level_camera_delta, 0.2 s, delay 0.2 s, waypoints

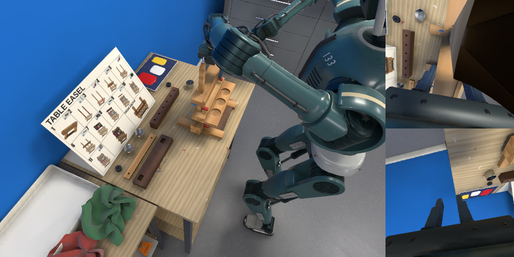R 199 774 998, -63 74 26, -38 0 -92, 28. L 88 684 741, 0 100 0, 92 0 -38, 54. Base. Camera 921, 1 82 57, 100 -1 0

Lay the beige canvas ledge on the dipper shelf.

R501501499500500500500 L500509500500500500490 B500500500
